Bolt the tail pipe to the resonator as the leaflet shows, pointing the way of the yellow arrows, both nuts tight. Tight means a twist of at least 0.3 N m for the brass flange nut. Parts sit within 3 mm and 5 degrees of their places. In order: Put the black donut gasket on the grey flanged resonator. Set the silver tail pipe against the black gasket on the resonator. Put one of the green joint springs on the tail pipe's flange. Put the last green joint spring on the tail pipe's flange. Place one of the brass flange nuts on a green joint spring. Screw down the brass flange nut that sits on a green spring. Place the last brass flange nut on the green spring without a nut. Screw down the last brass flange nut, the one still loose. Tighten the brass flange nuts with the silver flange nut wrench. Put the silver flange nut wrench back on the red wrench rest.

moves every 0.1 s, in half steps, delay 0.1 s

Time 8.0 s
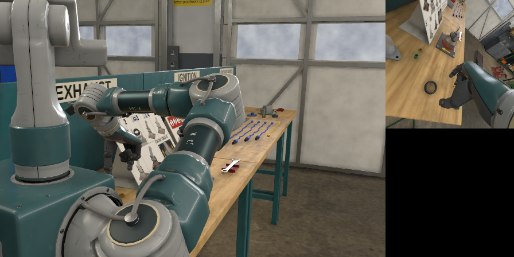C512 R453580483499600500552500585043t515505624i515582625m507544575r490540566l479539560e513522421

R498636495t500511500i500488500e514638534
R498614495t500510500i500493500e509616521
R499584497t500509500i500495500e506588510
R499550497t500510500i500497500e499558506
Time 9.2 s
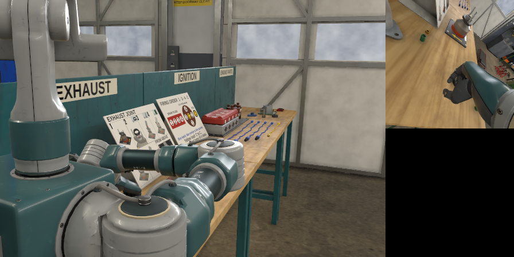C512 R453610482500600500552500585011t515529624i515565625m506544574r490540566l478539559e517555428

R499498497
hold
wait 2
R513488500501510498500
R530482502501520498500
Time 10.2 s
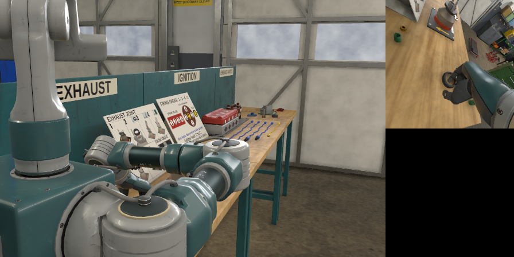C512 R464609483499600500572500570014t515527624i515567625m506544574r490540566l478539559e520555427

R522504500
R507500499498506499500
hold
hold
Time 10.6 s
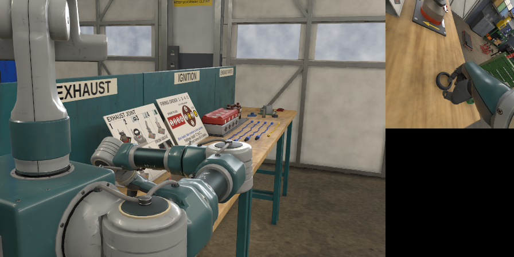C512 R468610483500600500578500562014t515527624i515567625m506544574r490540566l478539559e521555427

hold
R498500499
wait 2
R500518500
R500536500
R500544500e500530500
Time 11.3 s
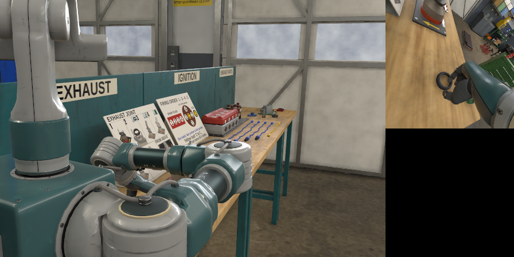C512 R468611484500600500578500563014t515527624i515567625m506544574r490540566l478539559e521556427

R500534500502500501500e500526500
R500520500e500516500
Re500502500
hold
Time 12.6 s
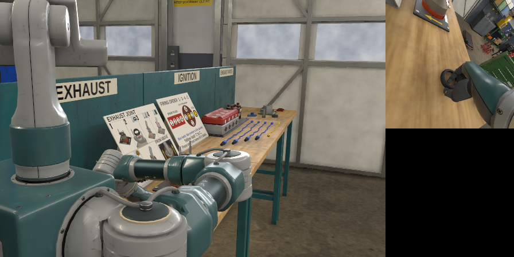C512 R468618484500600500578500562005t515533624i515562625m506544574r490540566l478539559e521560427

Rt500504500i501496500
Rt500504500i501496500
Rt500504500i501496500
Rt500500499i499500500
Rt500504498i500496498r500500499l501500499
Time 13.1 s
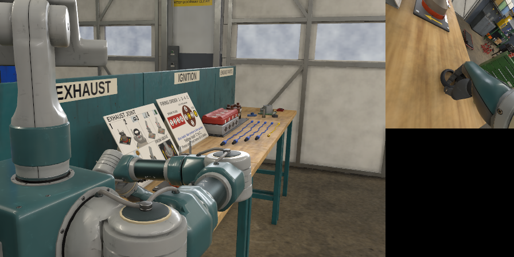C512 R468618484500600500578500562000t515537625i516558626m506544574r490540566l478539559e521560427

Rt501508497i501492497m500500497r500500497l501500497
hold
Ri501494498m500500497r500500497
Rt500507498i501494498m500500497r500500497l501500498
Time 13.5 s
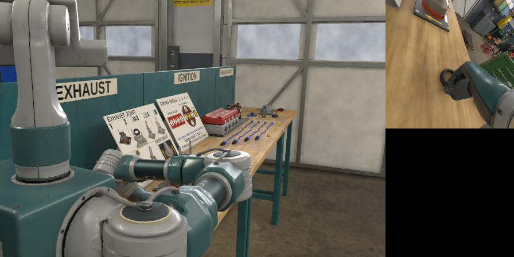C512 R468618484500600500578500562000t515539624i516556625m506544571r490540563l479539557e521560427

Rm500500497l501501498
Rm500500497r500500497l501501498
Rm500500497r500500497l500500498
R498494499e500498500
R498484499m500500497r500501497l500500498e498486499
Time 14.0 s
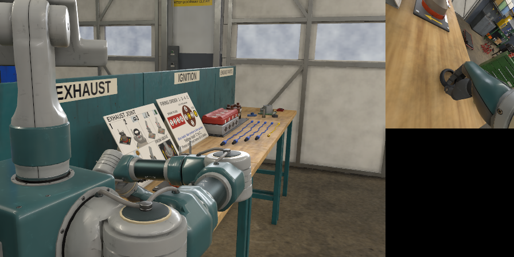C512 R468618484500600500578500562000t515539624i516557625m507544568r490540560l479540554e521560427

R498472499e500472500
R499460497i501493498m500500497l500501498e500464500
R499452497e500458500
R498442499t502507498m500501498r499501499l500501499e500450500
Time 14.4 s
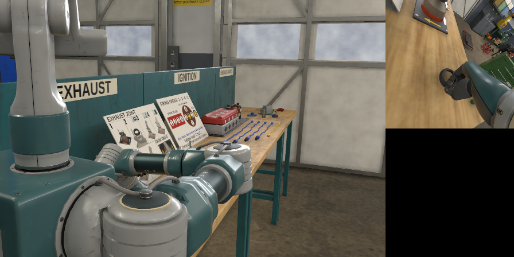C512 R468614484500600500578500562000t515539624i516557625m507544565r490541557l479540552e521556427

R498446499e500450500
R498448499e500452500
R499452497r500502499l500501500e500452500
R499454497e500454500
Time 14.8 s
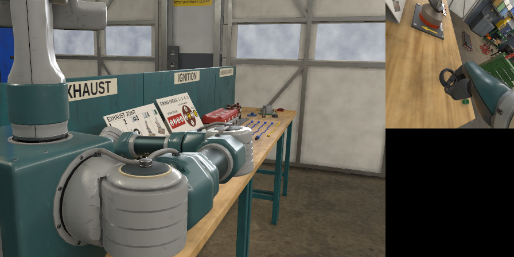C512 R468602484500600500578500562000t515539624i516556625m507545563r490541556l478541551e521546427

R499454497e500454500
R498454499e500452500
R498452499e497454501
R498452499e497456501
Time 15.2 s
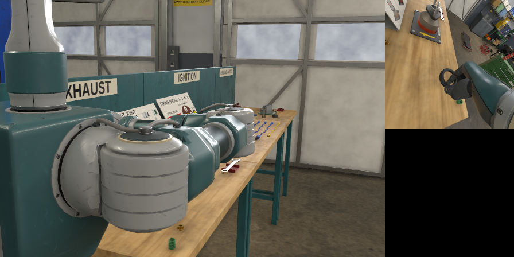C512 R468593484500600500578500562000t515539624i516556625m507545563r490543556l478542551e521536427

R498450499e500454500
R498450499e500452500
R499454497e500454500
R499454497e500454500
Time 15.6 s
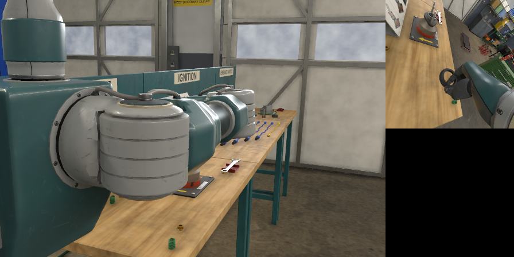C512 R468583484500600500578500562000t515539624i516556625m507545563r490543556l478542551e521526427

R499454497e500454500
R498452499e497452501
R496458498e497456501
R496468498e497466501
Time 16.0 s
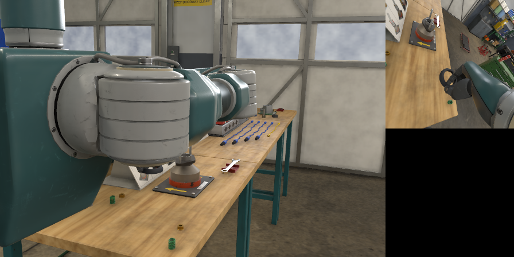C512 R469574484500600500578500562000t515539624i516556625m507545563r490543556l478542551e521517427

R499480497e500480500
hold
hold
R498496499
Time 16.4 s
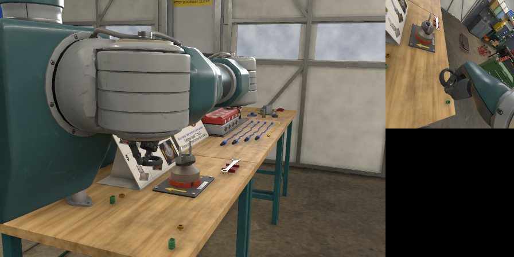C512 R468570484500600500578500562000t515539624i516556625m507545563r490543556l478542551e521512427

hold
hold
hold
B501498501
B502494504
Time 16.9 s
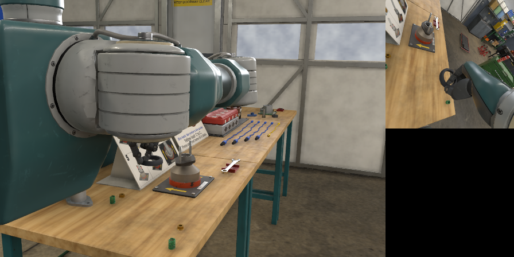C512 R468569484500600500578500562000t515539624i516556625m507545563r490543556l478542551e521512427

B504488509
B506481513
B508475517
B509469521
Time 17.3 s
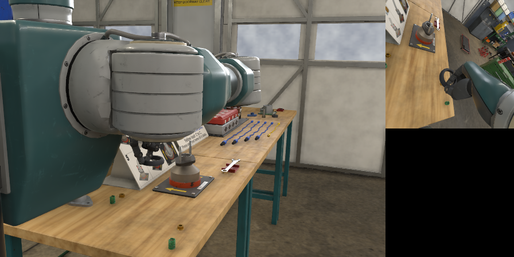C512 R470569484500600500576500565000t515539624i516556625m507545563r490543556l478542551e523512428

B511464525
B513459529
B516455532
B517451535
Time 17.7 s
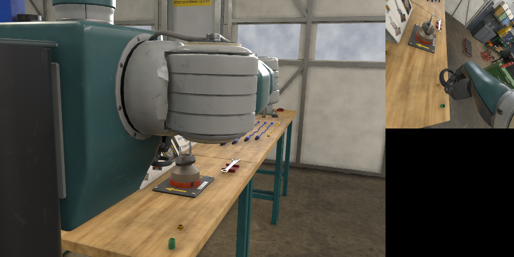C512 R476569482500600500572500570000t515539624i516556625m507545563r490543556l478542551e533512430

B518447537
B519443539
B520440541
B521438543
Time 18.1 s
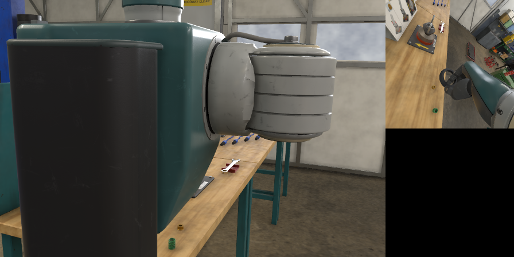C512 R485569481500600500564500577000t515539624i516556625m507545563r490543556l478542551e546512435

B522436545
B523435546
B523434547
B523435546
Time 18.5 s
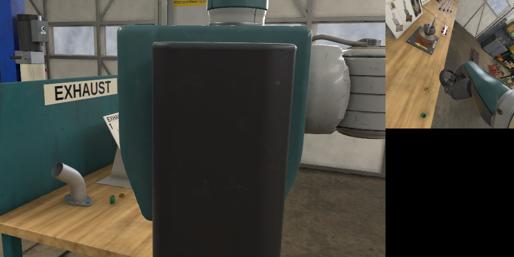C512 R497569482500600500553500585000t515539624i516556625m507545563r490543556l478542551e563512444

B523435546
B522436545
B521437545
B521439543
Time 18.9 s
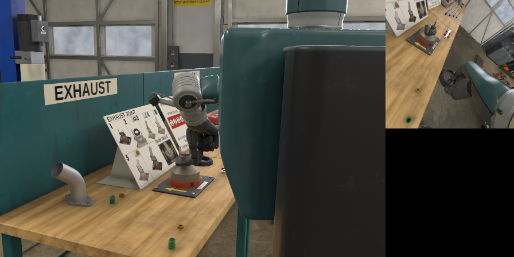C512 R507569484500600500542500591000t515539624i516556625m507545563r490543556l478542551e578512454

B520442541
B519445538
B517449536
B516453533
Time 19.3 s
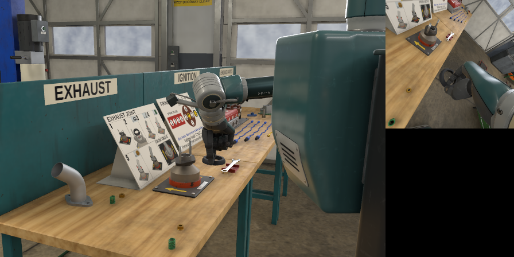C512 R517569486499600500531500595000t515539624i516556625m507545563r490543556l478542551e590512465

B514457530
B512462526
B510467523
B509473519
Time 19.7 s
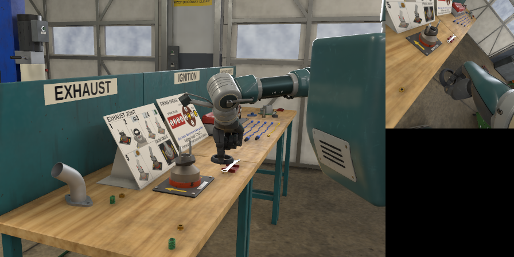C512 R523569489499600500524500597000t515539624i516556625m507545563r490543556l478542551e598512475

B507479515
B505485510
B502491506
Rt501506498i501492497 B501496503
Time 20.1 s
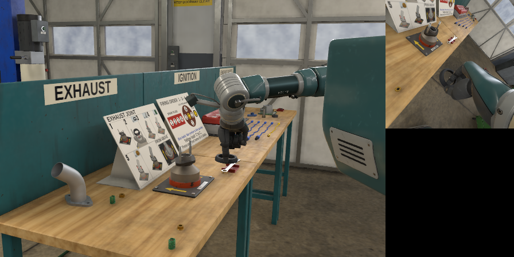C512 R526569490499600500520500598000t515539624i516556625m507545563r490543556l478542551e602512480

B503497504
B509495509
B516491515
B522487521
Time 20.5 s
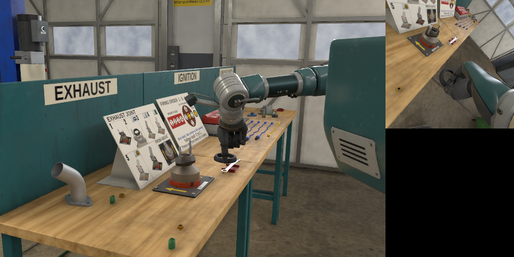C512 R525569490500600500518500598000t515539624i516556625m507545563r490543556l478542551e602512482

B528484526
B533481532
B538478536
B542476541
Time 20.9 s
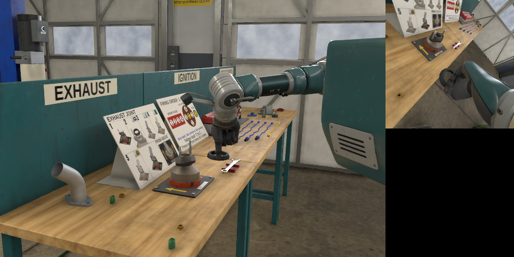C512 R521569498500600500512500599000t515539624i516556625m507545563r490543556l478542551e599512494

B546474544
B550472548
B553470550
B555470553
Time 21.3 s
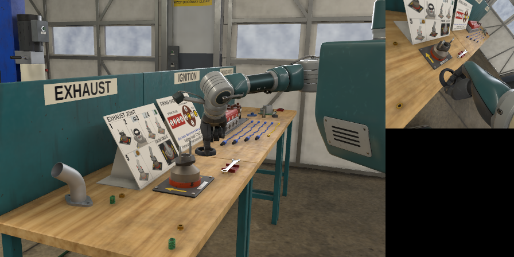C512 R512569510500600500498500600000t515539624i516556625m507545563r490543556l478542551e590512514

B556469554
B557469555
B558468555
B558468555
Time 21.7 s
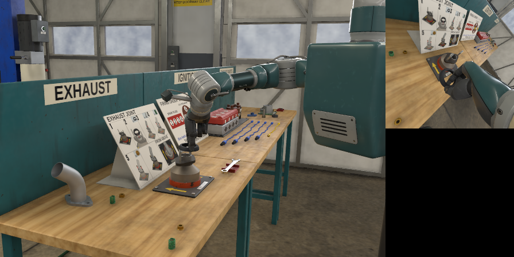C512 R500569521500600500482500598000t515539624i516556625m507545563r490543556l478542551e577512537

B557469554
B555470552
B552471550
B548473547
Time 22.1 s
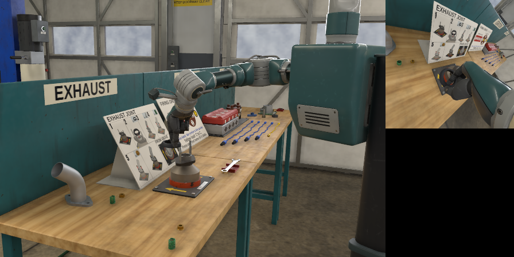C512 R486569531500600500468500595000t515539624i516556625m507545563r490543556l478542551e559512558

B545475543
B541477539
B536479535
B531482530
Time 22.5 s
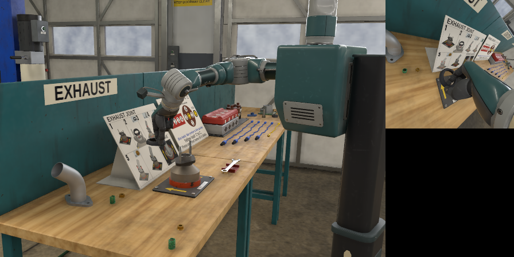C512 R474569537500600500457500590000t515539624i516556625m507545563r490543556l478542551e543512574

B526485525
B520488519
B513491514
B507495508
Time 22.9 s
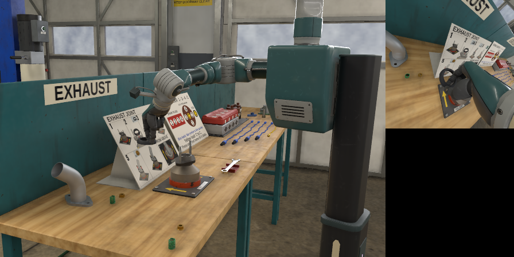C512 R467569540500600500451500587000t515539624i516556625m507545563r490543556l478542551e532512582

R502498496502500501500
hold
hold
hold
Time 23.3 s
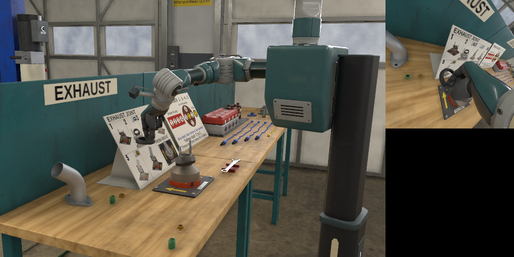C512 R466569540499600500450499587000t515539624i516556625m507545563r490543556l478542551e530511583

Rt502506498
hold
hold
R517494511498502499500
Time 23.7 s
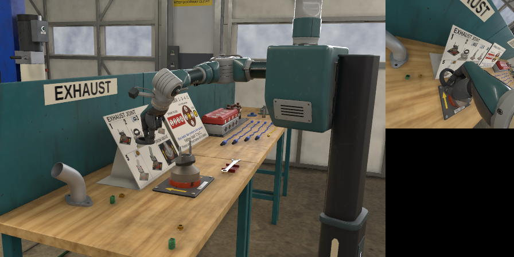C512 R466569540500600500450500587000t515538624i516556625m507545563r490543556l478542551e530512583

R534490529496504498500
R555490554495506497500
R573494572491506495500
R585504583489508494500
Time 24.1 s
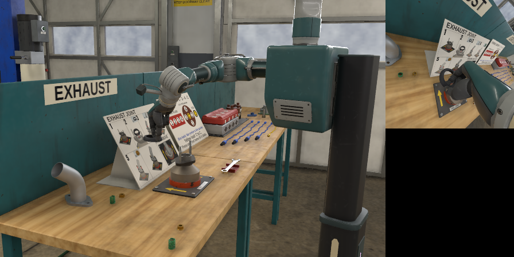C512 R473568547501600497453503588000t516538624i516556625m507545563r490543556l478542551e535511589

R591512589489508494500
R589522588492508494500
R581532581492508494500
R559548556494506495500
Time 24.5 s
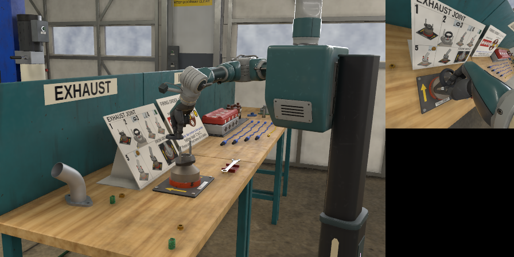C512 R491571565504599490458511590000t516538624i516556625m507545563r490543556l478542551e553512607

R533560528496504498500e544538523
R510558507
R503548499
R499526497501500498500
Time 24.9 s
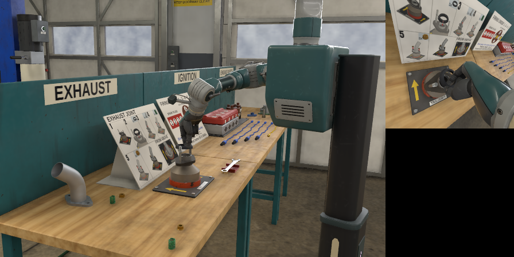C512 R497582571505599487460514591000t516538624i516556625m507545563r490543556l478542551e563518613

hold
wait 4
R500498496
hold
hold
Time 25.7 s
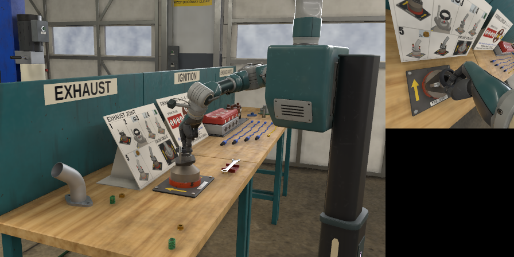C512 R497584571506599487460514591000t516538624i516556625m507545563r490543556l478542551e562519613

hold
R502502496498500499500
R504506497496500495500
R504510500493500492500
R503510499494500490500
R504510497497500494500
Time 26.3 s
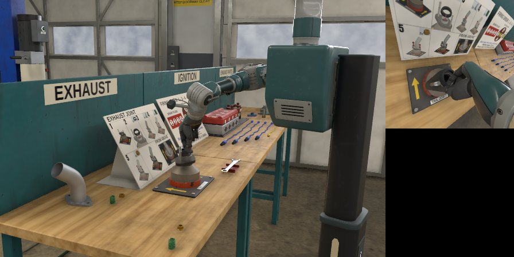C512 R498585571509598485460518590000t516538624i516556625m507545563r490543556l478542551e563520613

R503512495
R503512495
R503510495500500500500
R503510495
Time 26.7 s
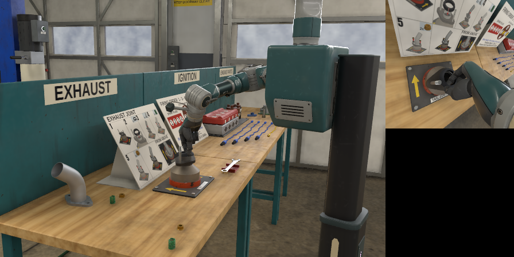C512 R499588571512598483461520590000t516538624i516555625m507545563r490543556l478542551e563521613

R502512496
R502498496
Rt501508498i501496499
Rt500509498
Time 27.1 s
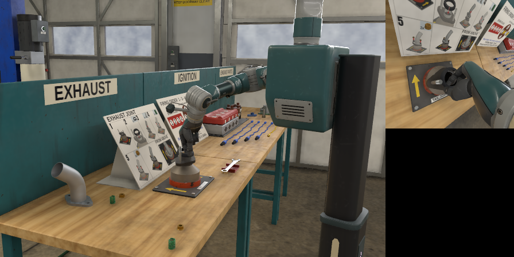C512 R499588571511598483461520590000t516537624i516554624m507545563r490543556l478542551e563521613

hold
Ri501493498
hold
R502496496t500503499i500496499
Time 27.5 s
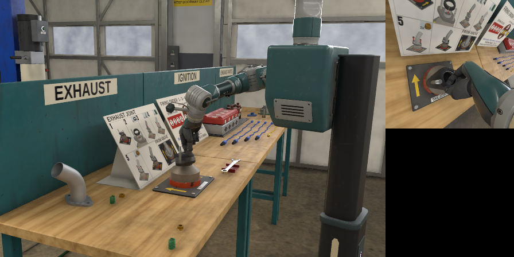C512 R499588571512598483461520590000t516539624i517556625m507545563r490543556l478542551e563521613

R502492496t500499500i500500499
R499488497504500505500i500501500
R496486498515500510500t500498500i500501500
R496488500523500517500t500497500i500501500
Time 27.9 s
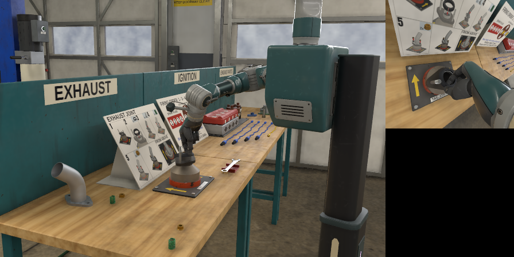C512 R499587571511598484461519590000t515538624i516558625m507545563r490543556l478542551e563521613

R496492503525500518500t500494500i499505500m500500502r500499502l500499501
R496496503520500513500t500494500i499504500m500498506r500497503l500500503
Ri499504500m500499504r500498506l500499504
Rm500499507r500499504l501497504
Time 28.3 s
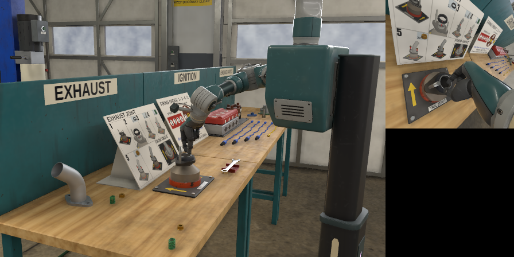C512 R498585572500600499460501591005t515533624i516561625m507545565r490542557l478541552e560520611

Rr500500503l501498505
Rm499501504r500500502
Rm499500502r500500502
Rm500500502r500500502l500500502
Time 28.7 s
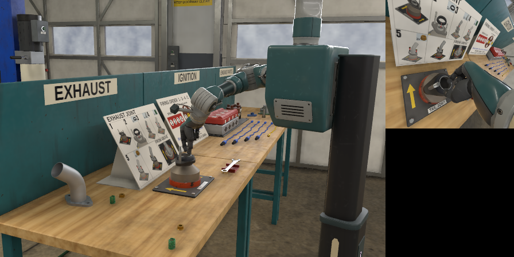C512 R497585573500600500460500592007t515531624i515563625m507544572r490541562l479539558e560520611

R502502496m500500502r500500502
R501506498m500500502r500500502
R501510498r500500502
R499510497
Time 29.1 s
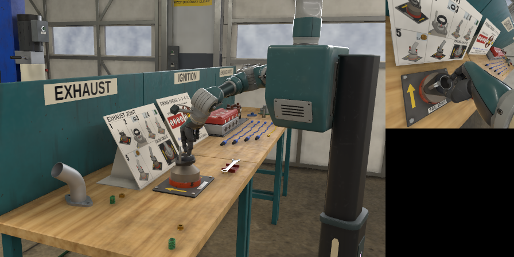C512 R498586573500600500460500592007t515531624i515563625m506544574r490541565l478539560e560520611

R500510496
R500510496
R500510496
R499510497
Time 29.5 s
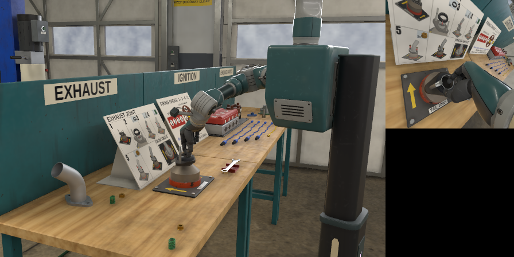C512 R498588573500600500460500592007t515531624i515563625m506544574r490540566l478539560e560521611

hold
R501504498
hold
hold
hold
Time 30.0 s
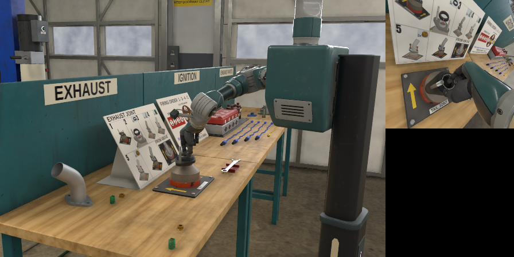C512 R497590573500600500460500592007t515531624i515563625m506544574r490541566l478539560e560522611

R502480496
R499458497
R491434500
R478424507
R457414522
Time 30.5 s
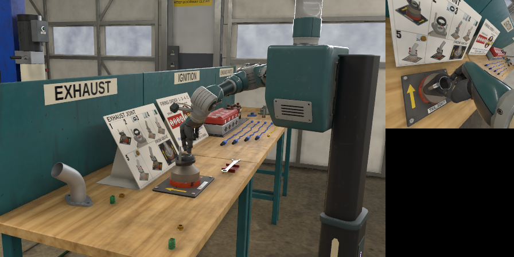C512 R497583573500600500460500592007t515531624i515563625m506544574r490541566l478539560e560518611

R442414533
R445430532
R461452522
R481476510
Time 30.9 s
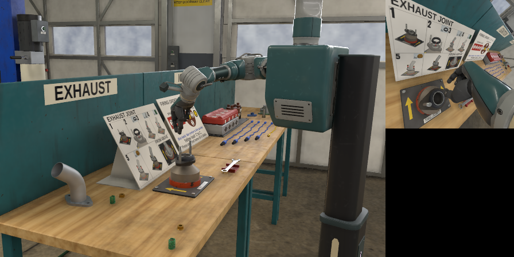C512 R488568578500600500460500592007t515531624i515563625m506544574r490541566l478539560e558509611

hold
hold
hold
hold
hold
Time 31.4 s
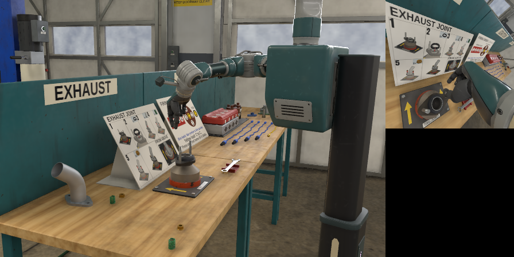C512 R485564580500600500460500592007t515531624i515563625m506544574r490541566l478539560e558507611

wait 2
Rt500499501i500502501m500500501
Rt499490502i500513502m499501511
Rt499475502i502527502m498512532
Rt500464499i505535499m498541547
Rt501466497i505529497m499554540
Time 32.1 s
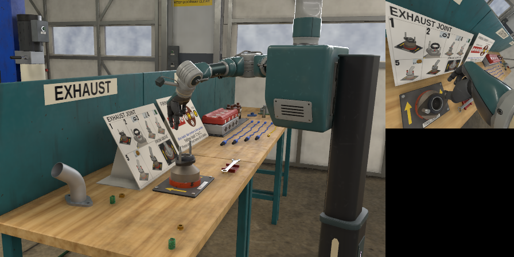C512 R485564580500600500460500592023t514522626i516575627m505544587r490541566l478539560e558507611

Ri507518496m502550519
Ri504508498m502529503
Rm502513499
Ri501501500
